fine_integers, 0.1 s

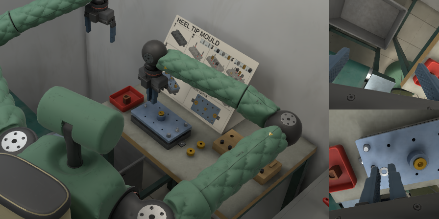R 593 102 98, 0 0 -100, -24 -97 0, 14. L 719 439 183, 0 0 -100, 0 -100 0, 110. Camera -594 -631 1283, 65 37 -66, 54 -84 6
59325,10206,9809,31145,-3776,-29,1443,71947,43908,18253,31409,11,77,11000

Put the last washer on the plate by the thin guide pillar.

59262,12260,8863,31186,-3769,-1,1138,71938,43905,18265,31412,15,83,11000
